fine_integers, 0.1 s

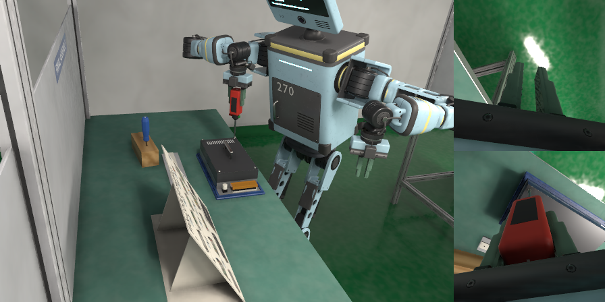R 295 -136 251, -2 1 -100, -33 94 2, 42. L 262 452 184, 0 1 -100, -60 80 0, 16. Base. Camera 1329 960 806, -60 -66 -46, -76 65 6
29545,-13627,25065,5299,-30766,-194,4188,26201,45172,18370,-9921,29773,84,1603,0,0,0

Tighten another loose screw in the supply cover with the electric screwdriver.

29545,-13629,24571,5295,-30769,-226,3185,26230,45168,18383,-9921,29771,84,1603,-1,2,1
